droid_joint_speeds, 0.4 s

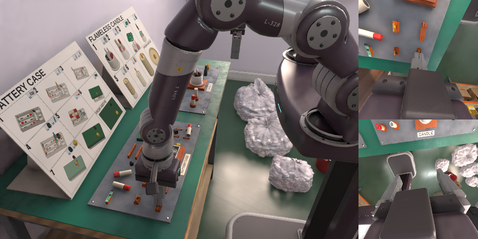R joints 29 -2 22 130 0 30 -29, 276 -308 999, 0 0 -100, 0 -100 0, 94. L joints 15 42 19 101 0 18 -109, 428 284 837, 0 0 -100, -100 7 0, 0. Torso joints 721. Camera 295 755 1418, 14 -80 -58, -98 -18 0

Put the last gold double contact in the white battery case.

[0.00, 0.00, 0.00, 0.00, 0.00, 0.00, 0.00, 0.00, -0.07, -0.16, -0.03, 0.09, -0.01, 0.11, 0.48, 1.00, 0.000]
